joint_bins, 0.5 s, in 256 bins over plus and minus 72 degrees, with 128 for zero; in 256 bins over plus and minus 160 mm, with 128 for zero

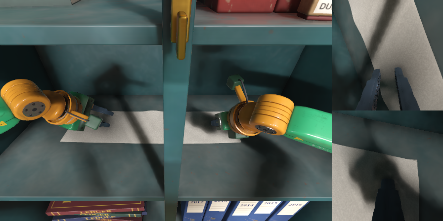R joints 106 48 -97 108 -116 65 59, 509 -146 17, 70 10 -71, 15 -99 1, 0. L joints 106 56 -95 98 -97 57 -66, 515 175 27, 64 -25 -73, -67 28 -68, 24. Torso joints 569. Head 0 38. Camera 139 0 351, 79 0 -61, 0 -100 0

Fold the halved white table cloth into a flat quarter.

129 128 129 128 129 129 127 0 128 128 128 128 128 128 128 76 128 128 128
